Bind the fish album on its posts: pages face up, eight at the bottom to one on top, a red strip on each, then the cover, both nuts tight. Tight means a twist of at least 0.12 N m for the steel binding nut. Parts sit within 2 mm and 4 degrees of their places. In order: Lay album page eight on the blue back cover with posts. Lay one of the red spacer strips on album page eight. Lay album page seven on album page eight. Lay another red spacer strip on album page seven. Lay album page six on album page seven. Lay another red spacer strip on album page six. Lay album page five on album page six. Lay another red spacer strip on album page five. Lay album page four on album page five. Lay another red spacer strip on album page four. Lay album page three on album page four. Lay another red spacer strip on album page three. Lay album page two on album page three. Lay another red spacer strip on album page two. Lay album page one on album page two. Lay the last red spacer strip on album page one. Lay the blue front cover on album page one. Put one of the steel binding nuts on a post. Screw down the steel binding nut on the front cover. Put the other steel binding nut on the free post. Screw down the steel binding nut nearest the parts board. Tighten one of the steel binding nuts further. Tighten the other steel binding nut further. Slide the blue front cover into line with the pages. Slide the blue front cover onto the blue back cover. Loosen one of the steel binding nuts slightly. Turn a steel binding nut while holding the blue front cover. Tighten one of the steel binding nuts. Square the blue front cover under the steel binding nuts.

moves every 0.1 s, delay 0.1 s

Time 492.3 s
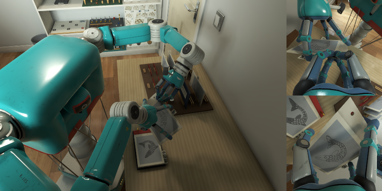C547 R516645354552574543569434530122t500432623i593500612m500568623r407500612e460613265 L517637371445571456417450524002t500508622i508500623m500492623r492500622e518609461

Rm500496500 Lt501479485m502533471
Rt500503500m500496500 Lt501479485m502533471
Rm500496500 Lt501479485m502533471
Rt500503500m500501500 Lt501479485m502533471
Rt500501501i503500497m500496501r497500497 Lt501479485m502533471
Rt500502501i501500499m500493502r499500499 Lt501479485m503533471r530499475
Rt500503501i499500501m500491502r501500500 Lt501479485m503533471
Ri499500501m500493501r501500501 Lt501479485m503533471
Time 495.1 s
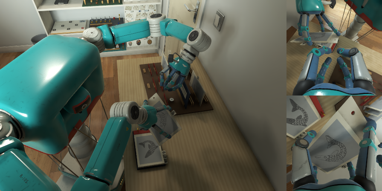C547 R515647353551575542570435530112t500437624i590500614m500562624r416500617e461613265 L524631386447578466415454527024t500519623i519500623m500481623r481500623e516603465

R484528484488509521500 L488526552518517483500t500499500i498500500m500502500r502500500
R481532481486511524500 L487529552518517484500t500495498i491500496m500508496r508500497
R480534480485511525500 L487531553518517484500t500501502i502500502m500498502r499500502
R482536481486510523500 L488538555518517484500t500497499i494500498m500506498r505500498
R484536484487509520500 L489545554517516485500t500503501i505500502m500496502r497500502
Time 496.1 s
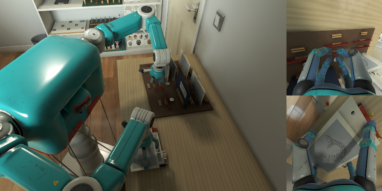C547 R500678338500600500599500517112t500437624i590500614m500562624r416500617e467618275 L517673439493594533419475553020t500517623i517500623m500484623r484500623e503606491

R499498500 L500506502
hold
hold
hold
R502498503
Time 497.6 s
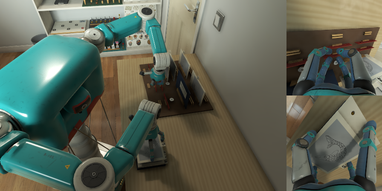C547 R507680347500600497598500518112t500437624i590500614m500562624r416500617e471618287 L518678441493594533419475553020t500517623i517500623m500483623r484500623e503608491

R499499503
R500499501
R501499498
R500499499
R499498503
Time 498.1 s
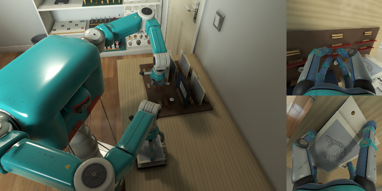C547 R507681347500600497598500517112t500437624i590500614m500562624r416500617e471618286 L518678441493594533419475553020t500517623i517500623m500483623r484500623e503608491

R500498501
R501498498
R499500499
R498501501
hold
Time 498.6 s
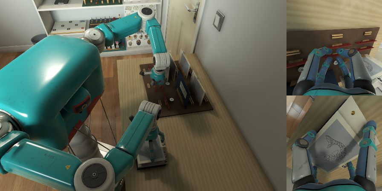C547 R507681347500600497598500517112t500437624i590500614m500562624r416500617e471619286 L518678441493594533419475553020t500517623i517500623m500483623r484500623e503608491

hold
hold
R499500501
R499502500
R500502499
R501501499
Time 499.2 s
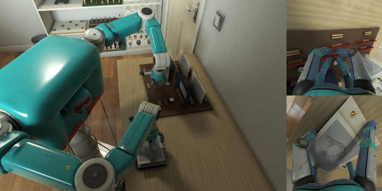C547 R507682347500600497598500517112t500437624i590500614m500562624r416500617e471619287 L518678441493594533419475553020t500517623i517500623m500483623r484500623e503608491

R500499501
R498499503
R498498501
R499498498
R499499500
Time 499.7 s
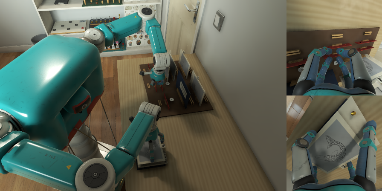C547 R507683347501600497598500517112t500437624i590500614m500562624r416500617e471620287 L518678441493594533419475553020t500517623i517500623m500483623r484500623e503608491

R498499503
R498498501
R499498497
R499499499
R500499501
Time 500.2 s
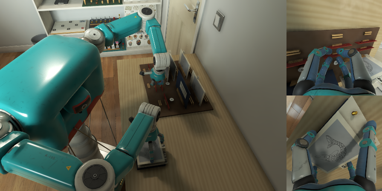C547 R507683346501600497598500517112t500437624i590500614m500562624r416500617e471620286 L518678441493594533419475553020t500517623i517500623m500483623r484500623e503608491

R500499501
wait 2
R499498501
R499499501t500507501m500490501r499500500 L499499500
R499503500t500517501m500476501 L501504498
R499508500t500528500i499500501m500460497r502500501 L502510496500501499500
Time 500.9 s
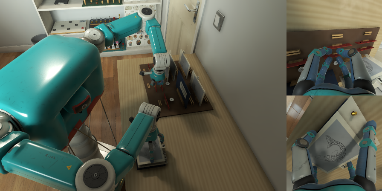C547 R507684347501600497598500517111t500437624i590500614m500561624r415500617e471621287 L518678441493594533419476553020t500517623i517500623m500483623r484500623e503608491

R500509500t500531499i497500502m500455495r505500503 L502516497
R500507501t500523501i498500502m500465499r504500502 L501520498t500495500i496500500m500503500r504500500
R499503501t500507501i501500500m500488501r499500500 L500518499i495500500m500504500r505500500
R499499500t500499500m500501500r498500499 L499513500t500494500i495500500m500505500r505500500
R499492500t500498500m500503500r497500498 L499506501t500495500i494500500m500505500r506500500
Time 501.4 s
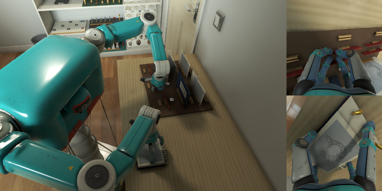C547 R507689347500600497598500517110t500438624i588500615m500561623r417500618e471623287 L519688439494594533419476554014t500513623i514500623m500486623r487500623e505614489

R499484500t500497500i501500499m500504500 Lt500495500i494500500m500505500r505500500
R499470499501497499500t500496500i500500501m500504500 Lt500495500i494500500m500505500r506500500
R500460497503491498500t500498501i507500494m500497500r488500491e498478489 L499497500t500499500i494500500m500505500r501500500
R500461494507482496500t500514500i507500494m500489500e493479479 L499491500t500494497i492500495m500507496r509500495
R500466492511474493500t500514500r491500493 L499482499t500485490i478500485m500520486r522500485
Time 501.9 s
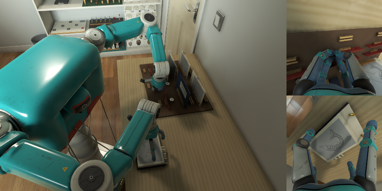C547 R507675346503600501596497527117t500434624i591500613m500564623r410500613e471617284 L519689440494594533419476554005t500509624i508500625m500490624r490500624e505615489

R500469490513468492500t500510499m500489500 L498471497t500477483i469500473m500530475r532500474
R500470489513466492500t500504499m500489500 L497462493500499501500t500476481i468500470m500531472r533500471
R500470489513465491500t500503499m500489500 L496451481497495502500t500478483i469500472m500530474
R501470489514465491500t500504499m500489497 L495445467494490504500
R501470489514465491500t500507500m500488494 L495449454490484508500r532500472
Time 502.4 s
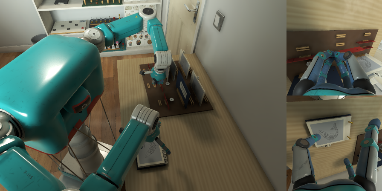C547 R508658341510595529561471574084t500449623i594500611m500546623r404500608e463614268 L518669433491595530417476550000t500505622i506500623m500493622r493500623e505607488

R502471490513465491500t500508500m500488490 L496459446487478511500t500479484
R501475493513465491500t500508498m500488491 L498475445486476512500
R501480497512468492500t500509495m500489494 L499488446485475511500
R500490501509475494500t500510492m500496497 L500495447484474511500e508508485
R499498505507483496500t500512490m500498498 L500497448484475512500
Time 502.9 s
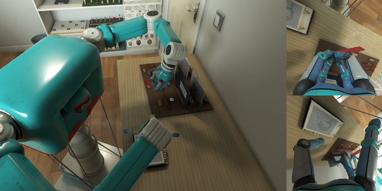C547 R508646338497584554502446584054t500461620i594500611m500528612r404500608e458618262 L516654403466594495407467519000t500505622i506500623m500493622r493500623e512606476

R499501505504492498500t500510493m500497499 L500497449484475511500
R499501502501498499500t500508496 L499498448484474511500
R499499501t500502501i502500498m500497499 L499499449484474511500
Rt500501501i500500499m500489495r502500502 L499499449484475511500
Rt500497500i502500498m500499500r499500500 L498499448484475511500
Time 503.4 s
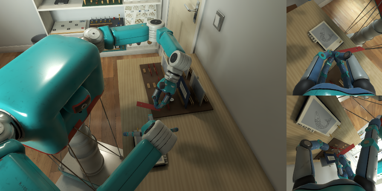C547 R508646339494582558491442581038t500473612i594500611m500525611r404500608e459621263 L516653373460577450416448488000t500505622i506500623m500493622r493500623e515614469

Rt500502498 L498499450485475511500
L498499457487478510500e502514490
L498499466489483507500e502508491
Rt500501500 L498499480493490503500
L499499492497496501500
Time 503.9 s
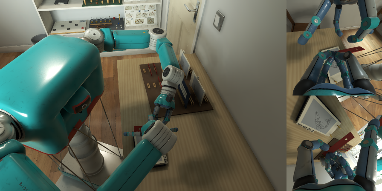C547 R508646339494582557491442581036t500475611i593500611m500524611r404500609e459621263 L515652348473555421435429473000t500505622i506500623m500493622r493500623e517622463

Ri503500497 L499499498
Lt500480485i469500472m500531473
hold
hold
R497502504498501501500
R495507507497503502500
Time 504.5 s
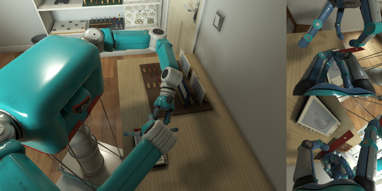C547 R508646339494582557492442581036t500475611i593500611m500524611r405500609e459621263 L516652347474554420436428473000t500505622i506500623m500493622r493500623e517622462

R495510510
R496512510499501500500t500504500m500496500r499500499 L499499500
R497509507499501500500t500505500e502502503
R499504504t500505500m500495500e501499501
Rt500504500m500495500
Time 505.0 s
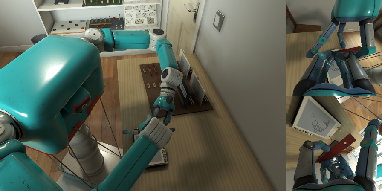C547 R507652344494583555495445583029t500479611i593500611m500521611r405500610e460623265 L516652347474554420436428473000t500505622i506500623m500493622r493500623e517622462

R499499500t500503500m500495500
Rt500503500m500495500
Rt500504500m500495500
Rt500504500m500495500
Rt500504500m500495500
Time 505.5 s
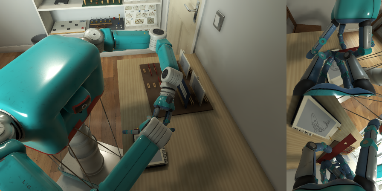C547 R506652344494583555495445583017t500484611i593500611m500515611r405500610e460622265 L515653347474554420436428473000t500505622i506500623m500493622r493500623e517623462

Rt500501498i503500497m500498498
Rt500503497i502500499m500494496r501500500
Rt500505495i499500501m500491493r504500503
Ri496500503r506500505
Rt500506496i494500504m500490494r505500504 Lt500489494i482500488m499518488r518500488
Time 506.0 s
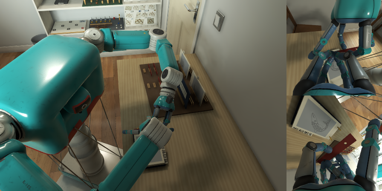C547 R507652344494583555495445583017t500484611i593500612m500514611r410500613e460622265 L516653347474554420436428473000t500505622i506500623m500493622r493500623e517623462

Ri494500504r503500502 Lt500501500i499500500m500501500r501500500
Ri494500504r503500502 Lt500501500i502500500m500499500r499500500
Ri494500504 Lt500502500i503500500m500497500r498500500
Ri494500503r503500502 L499499501t500503499i503500499m500497499r497500499
Ri494500503 Li503500499m500497499r497500499
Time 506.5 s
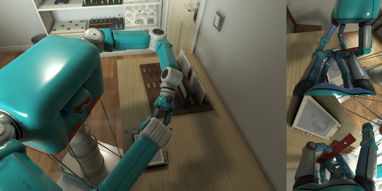C547 R506652344494583555495445583017t500484611i584500618m500514611r414500617e460622265 L516652347474554420436428473005t500508623i509500623m500490623r491500623e517623462

Lt500503499m500497499r497500499
Ri495500502 Li502500500m500498500r498500500
L500496503i502500501m500500501
L502492509t500501501i502500501m500500501r499500501
L505488521m500500501
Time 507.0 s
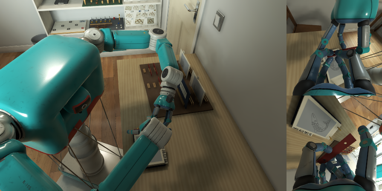C547 R507652344494583555495445583017t500484611i576500621m500514611r417500619e460622265 L516652348474554420436428473011t500512621i512500623m500487622r488500622e517622462

L509483537501501499500t500501501i502500500
R499501505497499500500 L509484550502505496500t500501501m500499500
R499506512493499499500 L508489558504509493500i501500500
R498515524487498498500 L507495562506513491500t500505500i505500500m500495500r495500500e482487536
R497526538479496496500 L506499563508516489500t500505500
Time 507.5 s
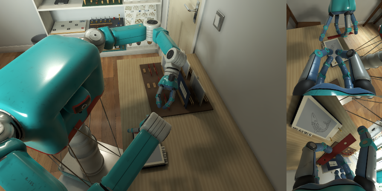C547 R507655347494587548494451587017t500484611i576500621m500514611r417500619e462621267 L521646373471560425428435476014t500513623i514500623m500486623r487500623e511619479

R497533546473495495500 L505501563508517488500
R497537548471495495500 L505502563508517488500
R497535540476496495500 L505502562509517487500
R498530527484498496500 L505501561509517487500
R498520514492499498500 L505501561509517488500
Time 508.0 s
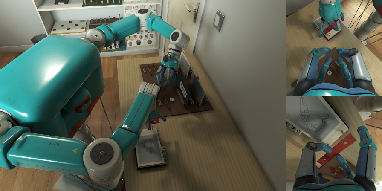C547 R506675369499600504484496599017t500484611i576500621m500514611r417500619e475617299 L524648408467577446410457493023t500518623i518500623m500482623r482500623e500611495

R499508506497499499500 L505502561509516488500e477480519
R499502501 L505502562509516487500e476481518
R499499500 L504501561509517487500e475484517
L504502561509517488500e474482515
L505502561509516488500
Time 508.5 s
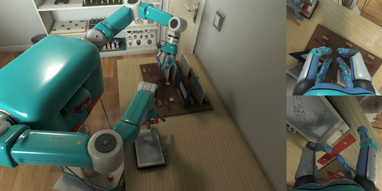C547 R506679371500600499483501599017t500484611i576500621m500514611r417500619e475618307 L527650443474592469404478517023t500518623i518500623m500482623r482500623e486602506

L505501562509516488500
L504501562508517488500
L504504561508517487500
L504507560509516487500
L503510554508514489500
